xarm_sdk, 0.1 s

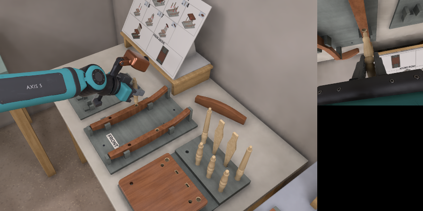R 952 -243 818, 69 -34 -64, 44 90 0, 19. Base. Camera 337 -621 1514, 61 30 -73, 44 -90 0
arm.set_servo_cartesian([952.3, -242.6, 817.9, 179.8, 50.1, 153.8])
arm.set_gripper_position(149)
base.move(0.0, 0.0, 0.0)

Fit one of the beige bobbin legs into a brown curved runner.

arm.set_servo_cartesian([951.8, -242.8, 816.2, 180.1, 49.9, 154.1])
arm.set_gripper_position(0)
